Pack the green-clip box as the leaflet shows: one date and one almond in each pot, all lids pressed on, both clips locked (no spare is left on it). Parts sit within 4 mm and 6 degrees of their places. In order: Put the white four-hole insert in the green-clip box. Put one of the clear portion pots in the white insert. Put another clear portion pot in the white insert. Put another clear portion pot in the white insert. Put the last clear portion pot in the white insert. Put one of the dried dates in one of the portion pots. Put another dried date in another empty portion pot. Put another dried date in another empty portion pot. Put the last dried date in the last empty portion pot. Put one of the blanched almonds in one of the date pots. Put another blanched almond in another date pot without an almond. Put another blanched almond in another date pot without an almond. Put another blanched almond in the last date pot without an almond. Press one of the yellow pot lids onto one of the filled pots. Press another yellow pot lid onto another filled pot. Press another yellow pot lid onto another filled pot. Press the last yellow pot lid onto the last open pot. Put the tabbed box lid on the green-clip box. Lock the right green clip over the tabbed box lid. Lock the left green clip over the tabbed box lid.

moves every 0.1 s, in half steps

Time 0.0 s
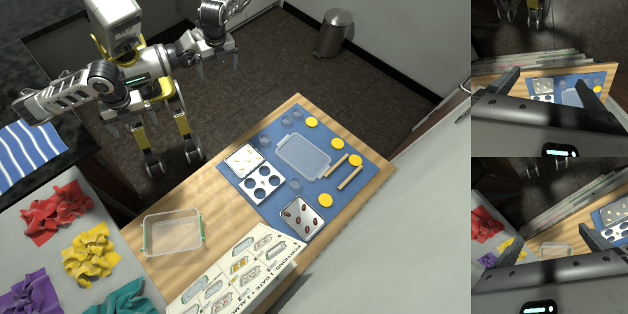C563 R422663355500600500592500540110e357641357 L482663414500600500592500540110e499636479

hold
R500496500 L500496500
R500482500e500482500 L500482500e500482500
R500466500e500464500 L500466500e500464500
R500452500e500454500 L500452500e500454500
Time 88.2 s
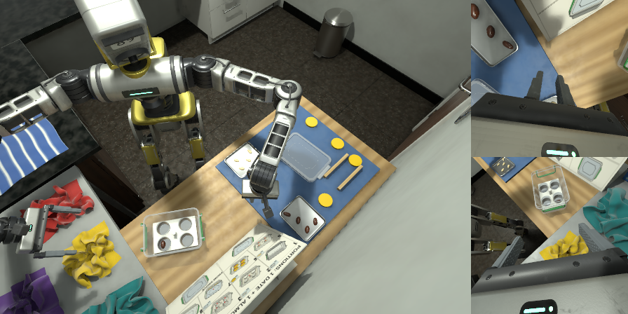C563 R382690281570570512518500402110e313652340 L520710313499600499400499503027e540657383

L596516481496516499500
L595516477496516499500
L595516475496516501500e496500489
L589518475496516501500
L581520476496516499500
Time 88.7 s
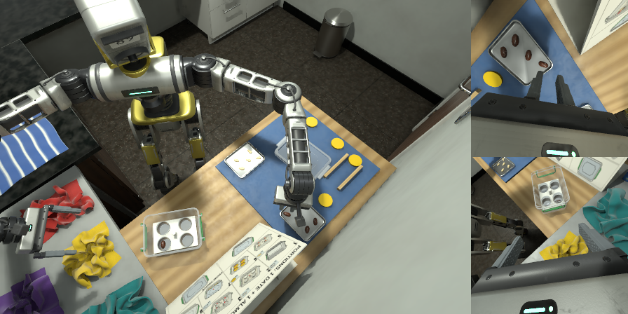C563 R382690281570571512518500402110e313651340 L545715307498600496402499518027e539658382

L567530479498512498500
L551538482
L533542483500502498500
L520540486
L510534488
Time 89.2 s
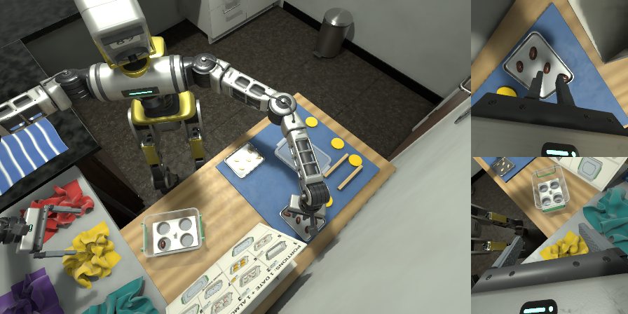C563 R382690281570571512518500402110e313651340 L556725303499600495402500522027e535663374

L507524493
L503514495
hold
hold
hold
L502510500
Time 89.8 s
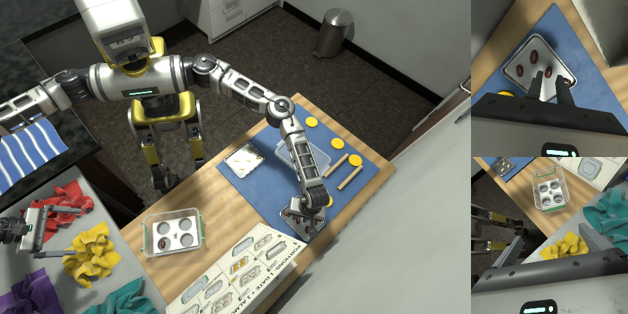C563 R382690281570571512518500402110e313651340 L557727302499600495402500522027e534664373

L502520500
L502524500
L500522498
L500518498
L500516500
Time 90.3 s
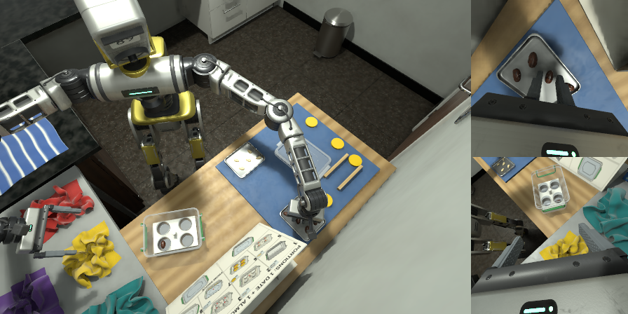C563 R382690281570571512518500402110e313651340 L557733302499600495402500522027e533667371

hold
hold
hold
hold
L502500500500500500497
hold
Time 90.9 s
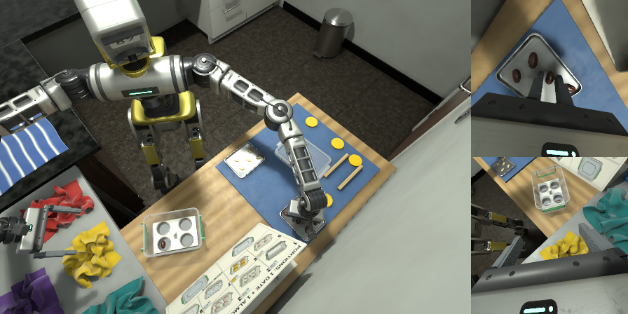C563 R382690281570571512518500402110e313651340 L557734302499600495402500522024e533667371

L500500498500500500497
hold
L500500500500500500497
hold
L500500500500500500497
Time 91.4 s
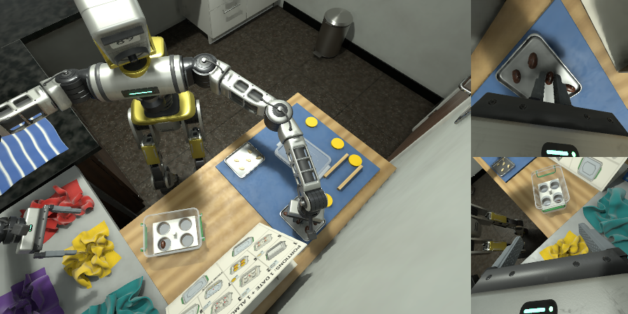C563 R382690281570571512518500402110e313651340 L557734302499600495402500522016e533667371

hold
L500500500500500500497
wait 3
L498484502
L496464503
L493446503
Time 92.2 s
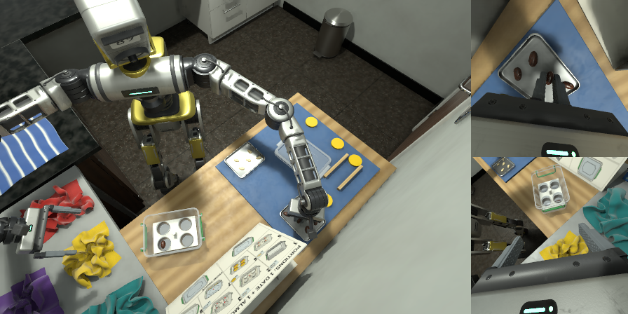C563 R382690281570571512518500402110e313651340 L557730302499600495402500522015e534665372

L483438507
L460440514500494500500
L436448517502488500500
L418462520504486501500
L409474522504486501500
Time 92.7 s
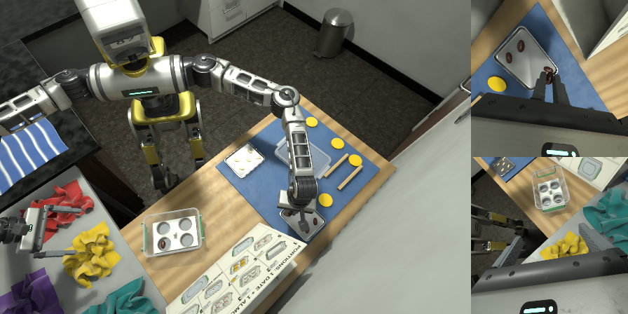C563 R382690281570570512518500402110e313651340 L544716305500600496401500515015e538659380

L407480522504486501500
Re500500502 L407480522504486499500e503486507
L406480520504484501500
L405480516504484501500
L405482504502486502500
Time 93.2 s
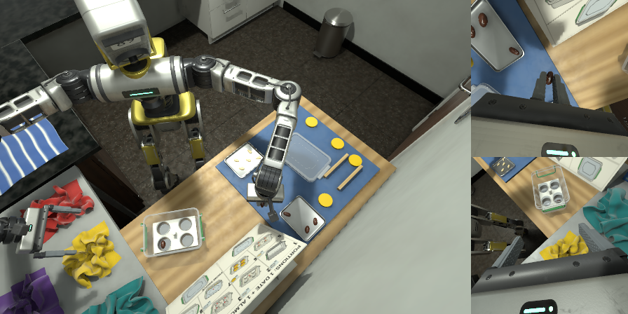C563 R382690281570570512518500402110e313651340 L519711311500600499400500501015e539657381

L405486492502488502500
L406492476502492502500
L409496463502492500500
L412498454500492500500e450490432
L413498452500494500500
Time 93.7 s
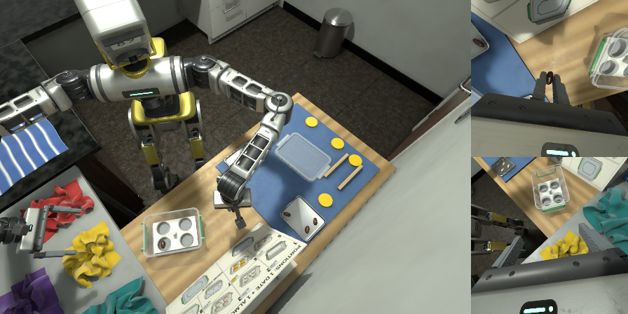C563 R382690281570571512518500402110e313652340 L495708304500600500400501492015e530655367

L415498451500494500500
L413498452500494502500
L413498452498494500500
L415498453498492500500
L417504453498492500500
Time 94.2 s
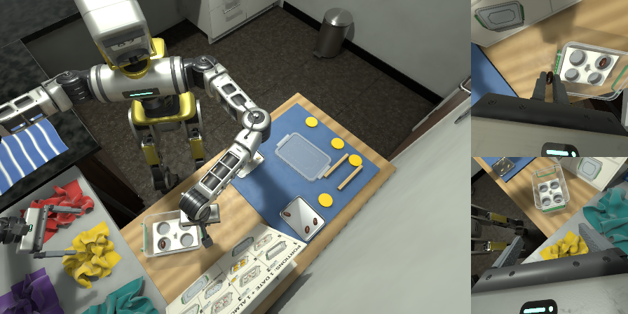C563 R382690281570571512518500402110e313652340 L472708291500600500401501486015e512654351

L420512455500492500500
L436532466
L457552476498498500500
L481562487
L495558495
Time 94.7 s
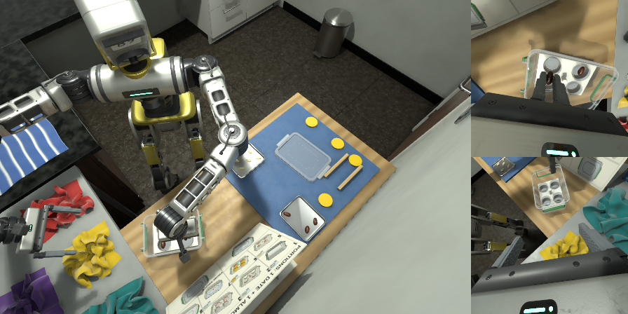C563 R382690281570571512518500402110e313652340 L458717283500600500402500482015e497659343

L500550500
L500540502
L500530502
L500520500
L500512500
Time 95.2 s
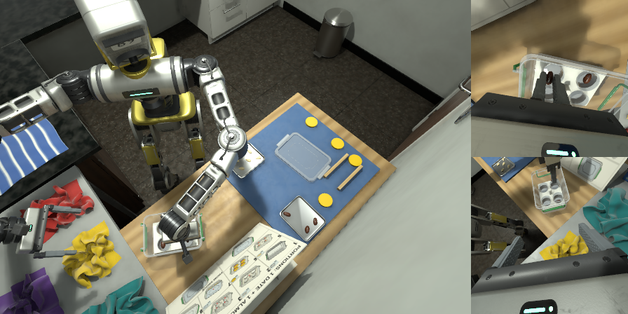C563 R382690281570571512518500402110e313652340 L457727283500600500402500482015e497664343

hold
hold
hold
L500498500500500500512
hold
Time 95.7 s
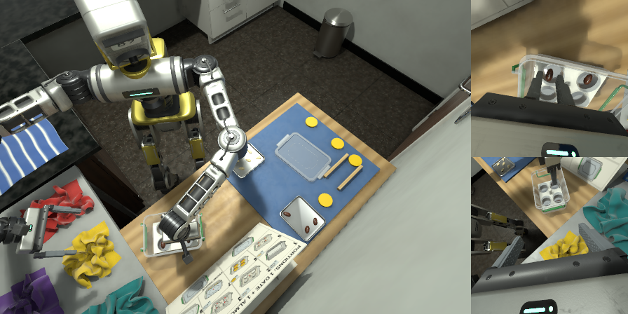C563 R382690281570571512518500402110e313652340 L457728283500600500402500482027e497664343

hold
hold
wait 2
L500484500
L500464500
L502442502
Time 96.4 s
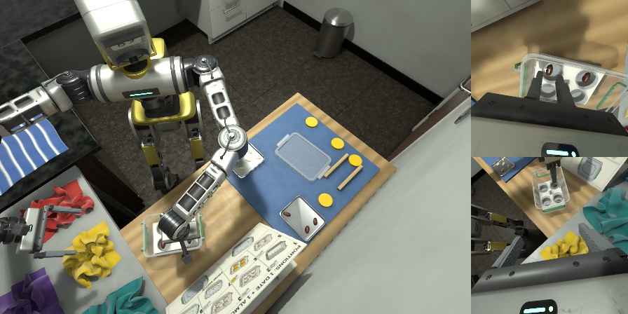C563 R382690281570571512518500402110e313652340 L457724283500600500402500482027e497663343

L509432504500500500503
L531432514
L554442528498502500497
L575464540496506499500
L584486545496506499500
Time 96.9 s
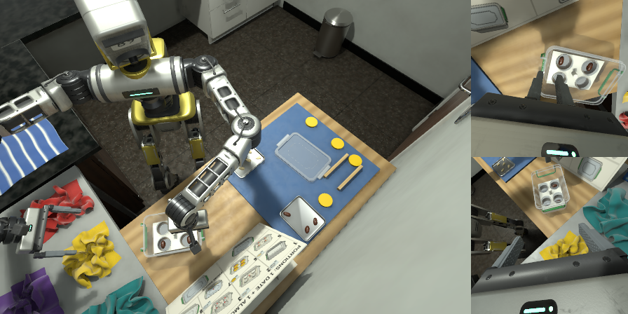C563 R382690281570570512518500402110e313652340 L468709289500600497401500484025e509655349

L587498548498506498500e581492558
L587502548498506500500
L589502548496504501500
L591502547496504499500
L589500548496506499500
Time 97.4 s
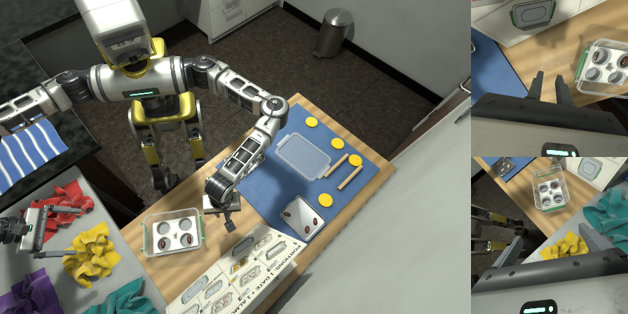C563 R382690281570570512518500402110e313652340 L492709302501600493401500489025e529655366

L586500546496506499500
L588500544496504499500
L593502539498504498500
L595504528496504501500
L598508513494504501500e520502551
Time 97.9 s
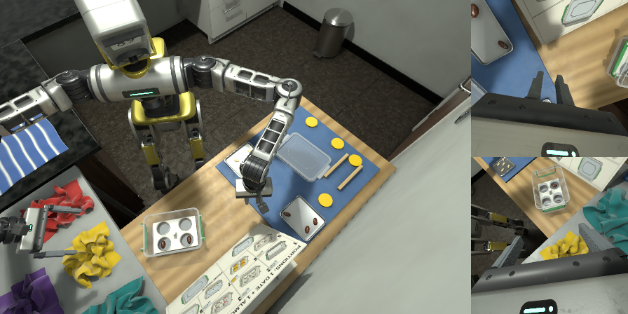C563 R382690281570570512518500402110e313652340 L516709312501599489400500494025e541657386

L599510497494504499500
L599510487493504497500
L600512480494502499500
L602514480492502500500
L600514480492502500500
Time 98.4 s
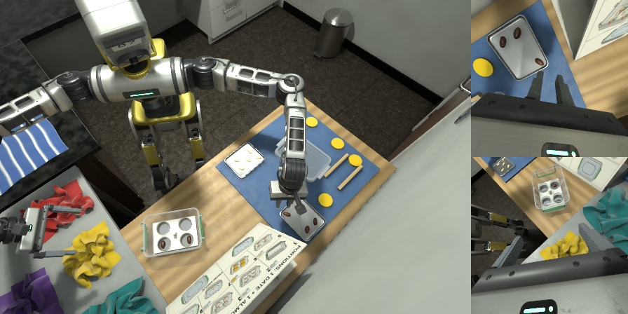C563 R382690281570571512518500402110e313652340 L543712309500599483400500497025e543659391

L599514483491502498500
L592516482491504498500
L584518482492504500500
L570526482494502499500
L555536481
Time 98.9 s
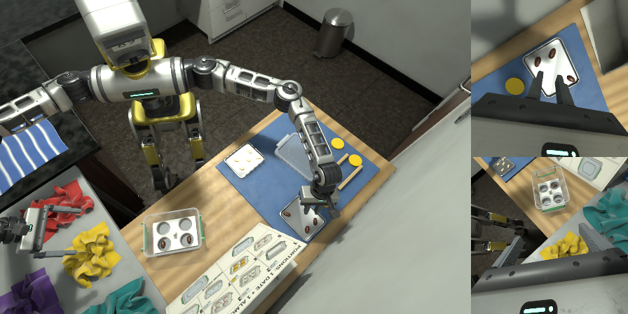C563 R382690281570571512518500402110e313652340 L566717305500597476400500499025e541662385

L535540483
L522540486
L510532490
L507524493
L504514497
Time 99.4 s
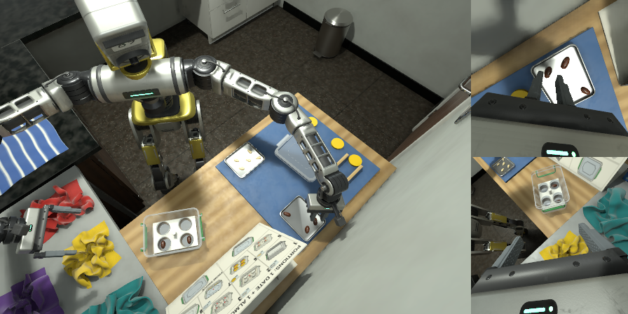C563 R382690281570571512518500402110e313652340 L572726302500597476400500499025e537666378

hold
hold
hold
L500510500
L500520500
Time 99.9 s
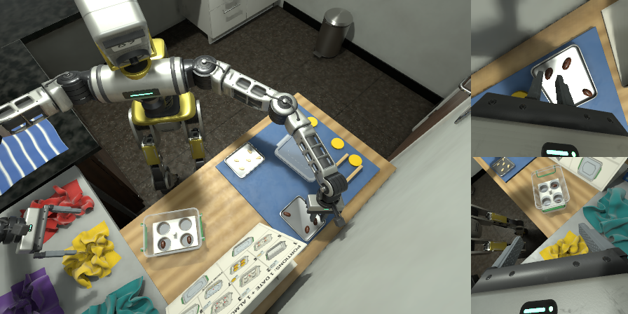C563 R382690281570571512518500402110e313652340 L572728302501597476400500499025e537666378

L500524498
L502522498
L502520500
L502516500
hold
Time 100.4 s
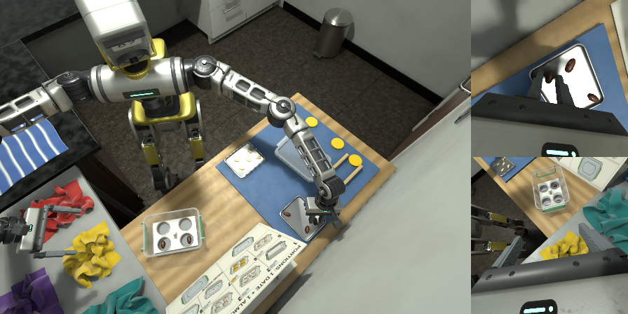C563 R382690281570571512518500402110e313652340 L572733301500597476400500499025e536669376

L500502500
hold
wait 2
L500500500500500500497
hold
L500500500500500500497
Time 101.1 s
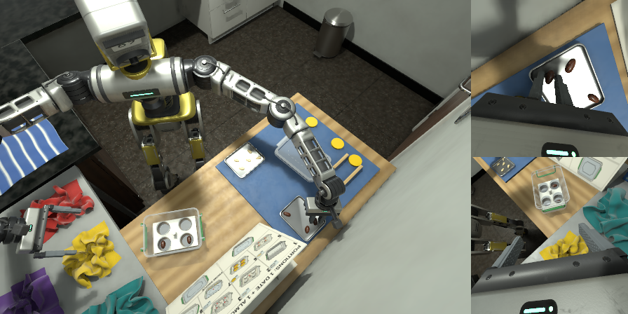C563 R382690281570571512518500402110e313652340 L572733301501597476400500499022e536669376

hold
L500500500500500500497
hold
L500500500500500500497
hold
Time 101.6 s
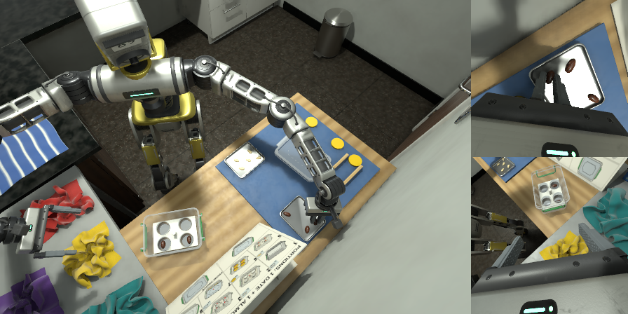C563 R382690281570571512518500402110e313652340 L572734301501597476400500499014e536669376

L500500500500500500497
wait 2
L498482502
L496464503
L493444505
L482436510
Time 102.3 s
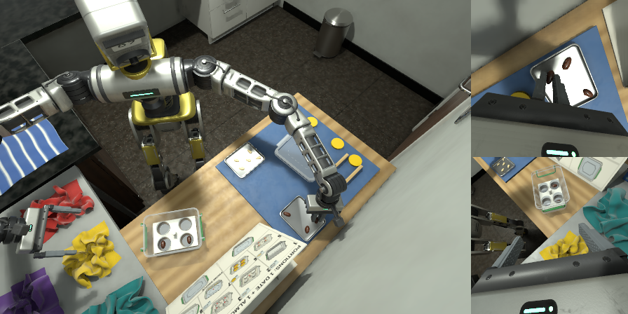C563 R382690281570571512518500402110e313652340 L572727302501597476400500499014e538666379

L456440515504498501500
L429452520506498501500
L412468521508498500500
L407478522508498500500
L403484523508498500500
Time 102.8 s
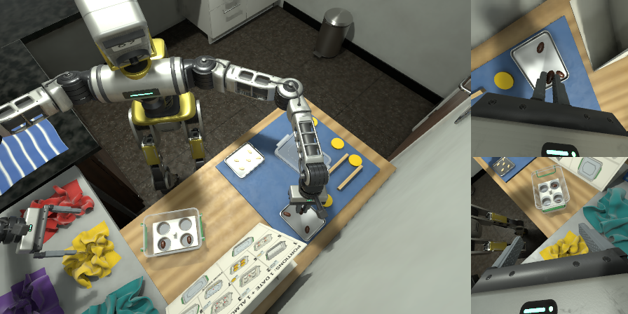C563 R382690281570570512518500402110e313652340 L553715307501598481400501497014e542661389

L401484523507498503500
L401482523507496503500
L401482523509496502500
L402484519508498500500e496486489
L401486515508498500500
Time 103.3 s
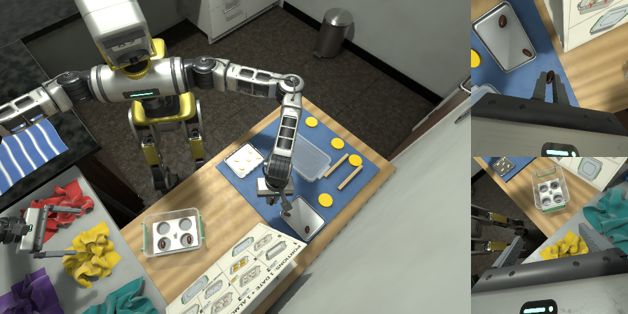C563 R382690281570571512518500402110e313652340 L527711313501599487400501495014e543659390

L401490505506498501500
L401494493507496503500
L401498483
L402498476504496501500
L402498476504496501500e463488436
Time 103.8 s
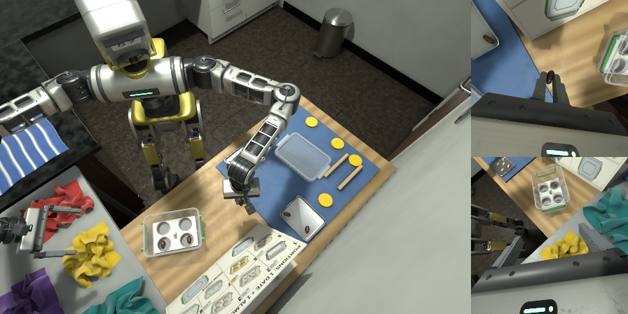C563 R382690281570571512518500402110e313652340 L501709311501600492400500492014e537657377

L402498476
L403498474502496502500
L403498472504496501500
L403498472504496501500
L403498474
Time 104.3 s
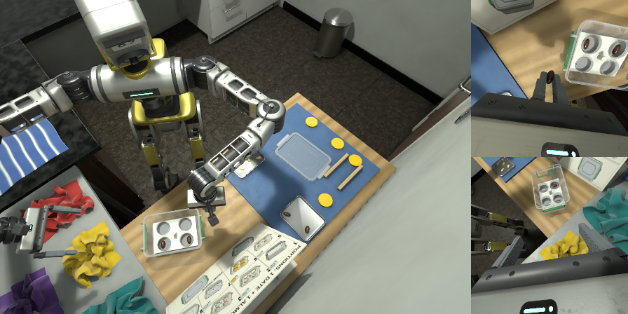C563 R382690281570571512518500402110e313652340 L475708304501600496401500488014e523655360

L404498476502496502500
L402498476
L402498476502496500500e421490452
L404498476502496500500
L405500474504496501500
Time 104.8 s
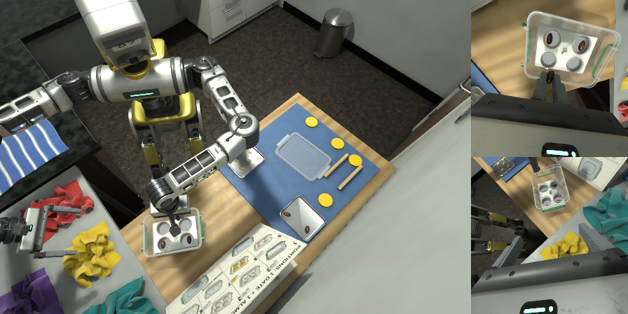C563 R382690281570571512518500402110e313652340 L449708297501600498401501485014e503653346

L408508475504496501500
L425530480
L448550486
L474562493
R500500500 L491560498
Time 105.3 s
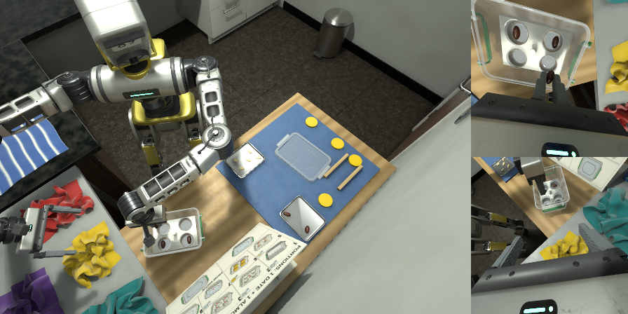C563 R382690281570571512518500402110e313652340 L432717293501600500401501483014e486658340

L498552498
L500544500
L500532500
L500522500
L500510500
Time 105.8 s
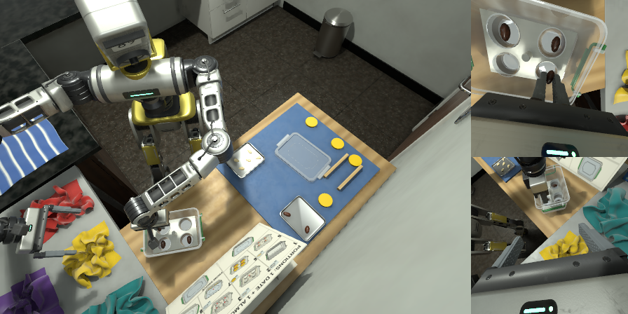C563 R382690281570571512518500402110e313652340 L432727293500600500401500483014e486664340

hold
hold
hold
L500500500500500500512
hold
hold
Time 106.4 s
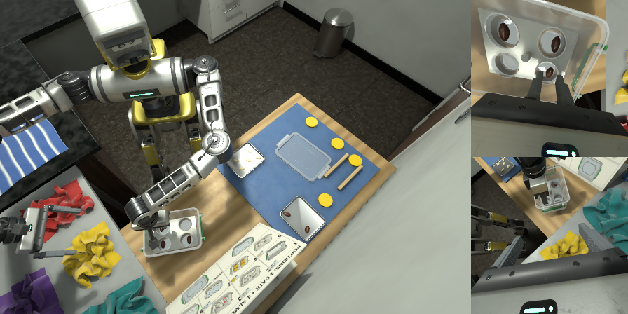C563 R382690281570571512518500402110e313652340 L432728293500600500401500483026e486664340

hold
hold
hold
L502484500
L502466500
L502446502
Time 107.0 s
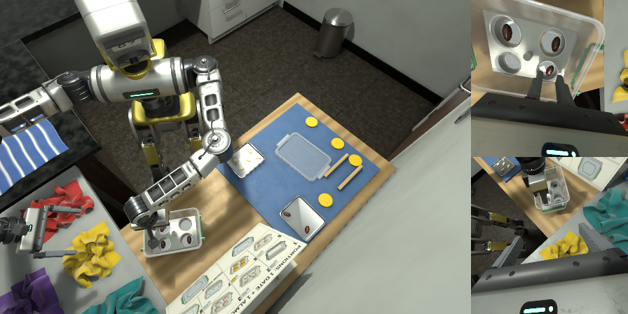C563 R382690281570571512518500402110e313652340 L432725293500600500401500483026e486662340

L507436503
L528432507
L554438514
L577460518498502500500
L588484522496504501500
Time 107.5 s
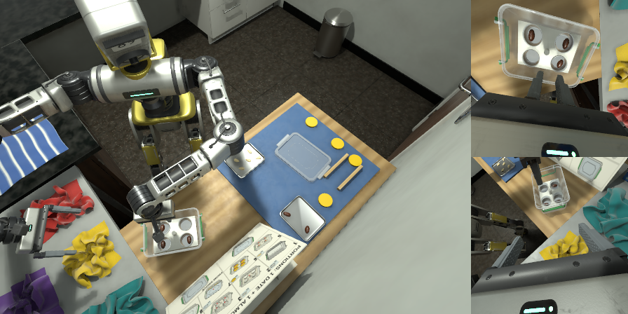C563 R382690281570570512518500402110e313652340 L442709295500600499401500483026e497654343

L594498522498504498500
L596500522498504498500
L596500522498504498500
L594500522498504500500
L594500522498504500500
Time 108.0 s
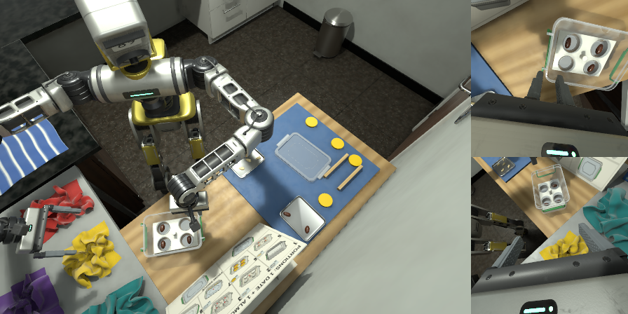C563 R382690281570570512518500402110e313652340 L467709301500600496401500487026e518655355

L594500522498504498500
L594500522498504498500
L592500523496504499500e553498561
L594500522496504499500
L594498522498504498500
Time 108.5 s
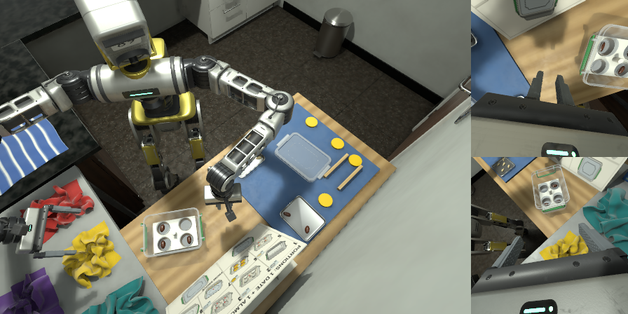C563 R382690281570570512518500402110e313652340 L493709307501600492400500491026e533655371

L594502522498504500500
L595502518498504500500
L598504511496504499500
L596506502494504499500
L593510488494504499500
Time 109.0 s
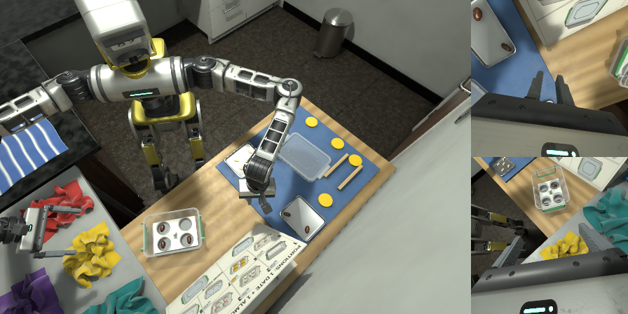C563 R382690281570570512518500402110e313652340 L518709311500599488400500495026e541658386

L593512478492504500500
L592512470489504498500
L593514467489504498500
L591514466492506500500
L589516466492506500500
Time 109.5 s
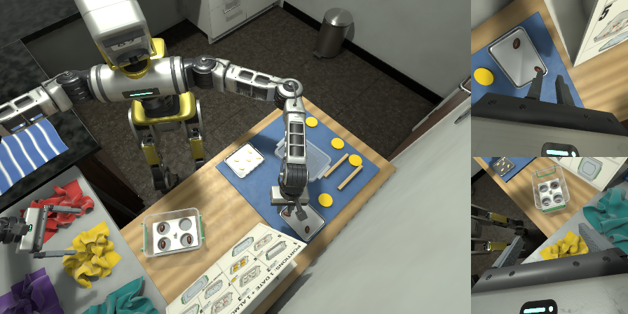C563 R382690281570571512518500402110e313652340 L543713304500598481400500499026e541660386

L583518467489506498500
L575520469489504498500
L560528474492502500500
L546534477
L529538482
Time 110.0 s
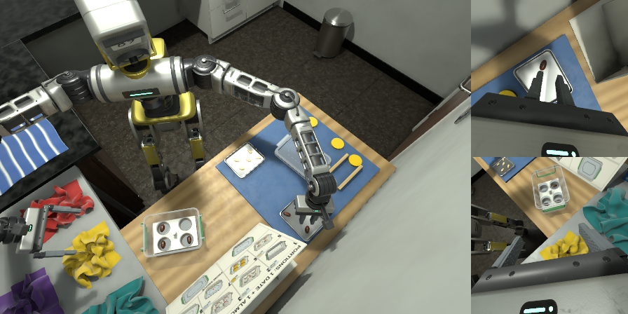C563 R382690281570571512518500402110e313652340 L561720297499597474400500502026e538664379

L515538485
L508532490
L505524493
L503512495
hold
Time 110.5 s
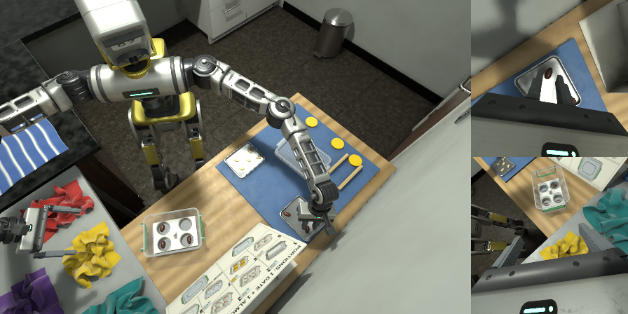C563 R382690281570571512518500402110e313652340 L564727294499597474400500502026e535667374

hold
hold
L500510500
L500520500
L500526500
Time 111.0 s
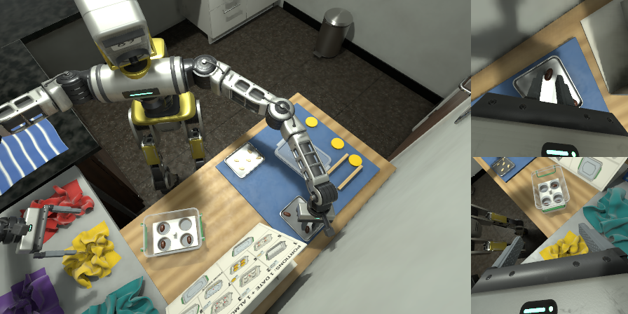C563 R382690281570571512518500402110e313652340 L564730294499597474400500502026e535668374

L500522500
L500518500
L500514500
hold
L500502500
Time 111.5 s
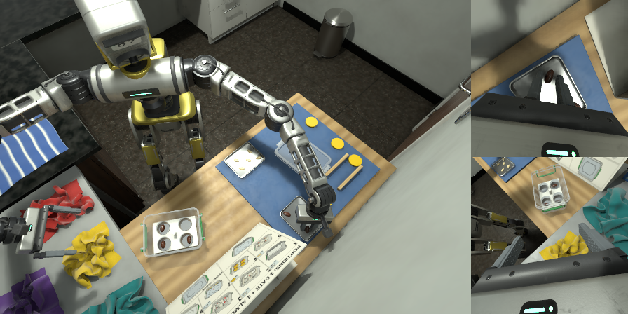C563 R382690281570571512518500402110e313652340 L564733294499597474400500502026e534670373

hold
hold
L500500500500500500497
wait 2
L500500500500500500497
hold
